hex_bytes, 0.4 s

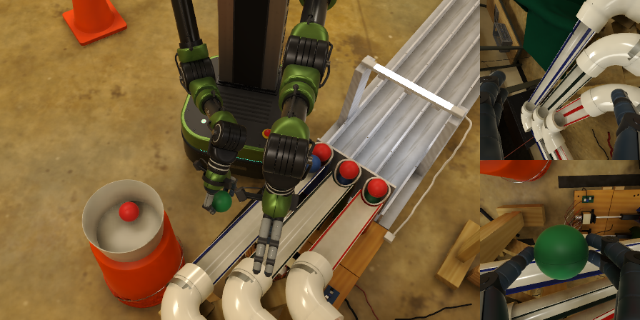R -27 1258 640, 8 99 -10, 57 4 82, 61, tips 0 -39 146, 12 39 147, -12 40 146. L 77 934 358, -15 72 -68, 15 70 70, 126, tips 0 75 145, 12 -74 147, -12 -74 147. Camera 1831, 2 85 53, 100 -2 0

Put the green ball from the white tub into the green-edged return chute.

490B3C8A48546A582BA108008008008008008008008008007FC802800800800800000800800800800800800800800800
